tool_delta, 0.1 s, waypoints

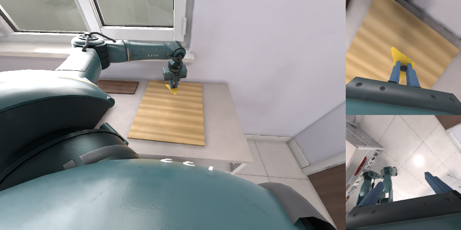R 461 216 -126, 0 100 0, 77 0 -64, 110. L 5 431 575, -5 98 21, 97 0 23, 16. Base. Head 40 50. Camera 526, 0 77 64, 100 0 0

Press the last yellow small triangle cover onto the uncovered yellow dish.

L493465500502500494484 B500500500 E497499
